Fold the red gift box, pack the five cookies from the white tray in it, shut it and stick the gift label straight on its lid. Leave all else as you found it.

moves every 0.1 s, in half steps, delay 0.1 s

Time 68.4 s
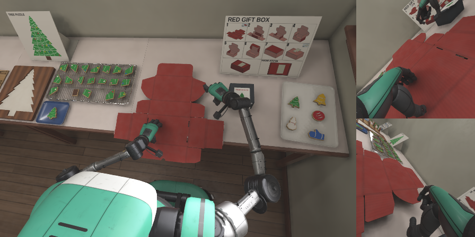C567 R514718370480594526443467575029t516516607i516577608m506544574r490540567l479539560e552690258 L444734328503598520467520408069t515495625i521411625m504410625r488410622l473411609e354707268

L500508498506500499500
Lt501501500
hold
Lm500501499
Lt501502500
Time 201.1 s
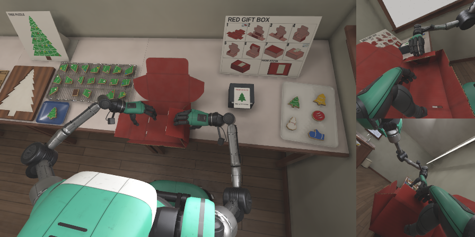C567 R480717331436576508424435508076t515501624i521592626m504592626r488593621l473592608e533712248 L432716339520595476406512469079t515500624i521406626m504406625r488405622l473406607e339673287

L472486513480476489500e481488483
Rm500497500 L473490511480476491500
L474490513482474491500
Rm500498501 L475490510482474489500
L475490510480476489500
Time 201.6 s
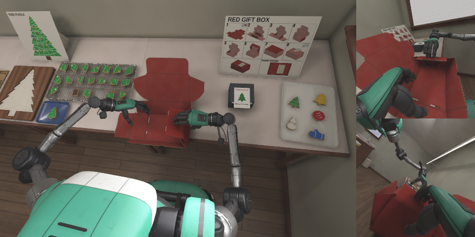C567 R480717331436576508424435508076t515501624i521592626m504591625r488593621l473592608e533712248 L424712342537586466418513444079t515500624i521406626m504406625r488405622l473406607e333670281

L473490511480476489500
L471490511482474489500
Rm500498500 L470490511482474489500
L472492513480476489500
L472492513480476489500
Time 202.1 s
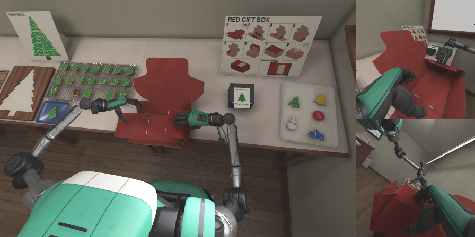C567 R480717331436576508424435508076t515501624i521592626m504592625r488593621l473592608e533712248 L418709345554575462435508424079t515500624i521406626m504406625r488405622l473406607e329669276

L472490513480476489500
L472490515480476489500
Rm500499501 L474492517480474489500
L476492516482474491500
L477490518482476491500
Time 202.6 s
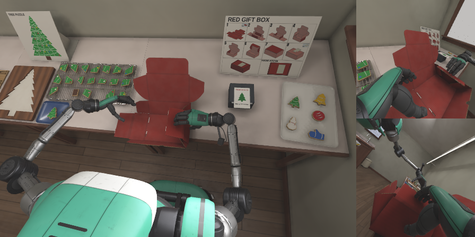C567 R480717331436576508424435509076t515501624i521592626m504592625r488593621l473592608e533712248 L412706349568563463452500412079t515500624i521406626m504406625r488405622l473406607e327667273

Rl500502499 L479490520480476489500
Rm500498500 L483490521480474489500
L486490523482474489500
L490490526482476489500
L493490528480476489500
